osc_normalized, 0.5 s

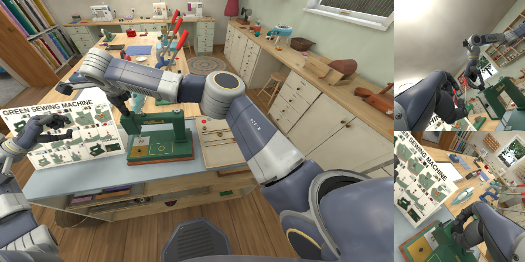R 574 202 273, 0 0 -100, 95 31 0, 17, tips 14 26 124, 23 55 125, 6 61 125, -10 43 56, -22 42 51. L 515 364 272, 46 -79 -41, -23 34 -91, 12, tips 17 -28 106, 17 -66 108, 6 -43 74, -10 -40 66, -21 -39 59. Base. Head -11 50. Camera 110 -13 627, 63 -13 -77, -20 -98 0

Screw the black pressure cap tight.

[0.011, -0.001, -0.005, 0.003, 0.000, -0.542, 0.96, 0.000, 0.000, 0.000, 0.000, 0.000, 0.000, 0.000, 0.000, 0.000, 0.000, 0.000, 0.000, 0.000, 0.000, 0.000, 0.000, 0.000, 0.000, 0.000, 0.000, 0.000, 0.75, 0.000, 0.000, 0.000, 0.000, 0.000, 0.000, 0.000, 0.000, 0.000, 0.000, 0.000, 0.000, 0.000, 0.000, 0.000, 0.000, 0.000, 0.000, 0.000, 0.000]
